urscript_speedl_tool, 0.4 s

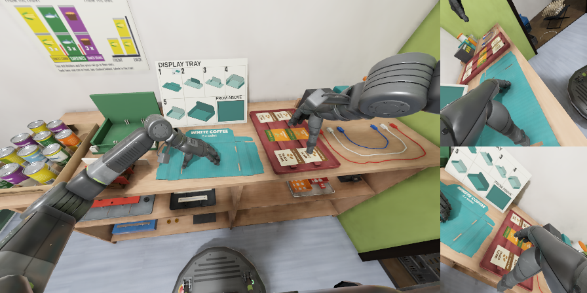R 240 300 318, 0 100 0, -9 0 100, 96, tips 15 -12 123, 21 106 124, 4 106 125, -13 107 122, -28 104 102. L -80 484 337, -1 100 0, -99 -1 -16, 96, tips 14 14 122, 23 -120 117, 4 -125 121, -13 -118 118, -31 -112 97. Base. Head -5 44. Camera 496, 0 74 67, 100 -1 0

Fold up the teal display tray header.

speedl(in_tool([0.000, 0.000, 0.000, 0.00, 0.00, 0.00]), a=5) # right
rq_move(0) # right
set_thumb([0.000, 0.000, 0.000]) # right
set_index([0.000, 0.000, 0.000]) # right
set_middle([0.000, 0.000, 0.000]) # right
set_ring([0.000, 0.000, 0.000]) # right
set_little([0.000, 0.000, 0.000]) # right
speedl(in_tool([0.030, -0.004, 0.002, 0.00, 0.00, 0.00]), a=5) # left
rq_move(0) # left
set_thumb([0.000, 0.000, 0.000]) # left
set_index([0.000, 0.000, 0.000]) # left
set_middle([0.000, 0.004, 0.003]) # left
set_ring([0.000, 0.000, 0.000]) # left
set_little([0.000, 0.000, 0.000]) # left
set_base([0.000, 0.000, 0.000])
set_head([0.00, 0.00])
